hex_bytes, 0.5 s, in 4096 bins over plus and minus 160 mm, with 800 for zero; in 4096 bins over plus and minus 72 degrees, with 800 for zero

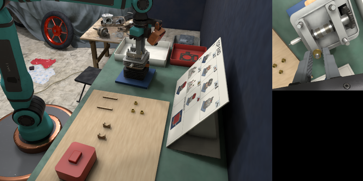R 20 483 888, 0 100 0, 54 0 84, 21. Camera 1442, 0 63 77, 100 0 0

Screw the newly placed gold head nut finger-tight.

8088018098007FF187CE5
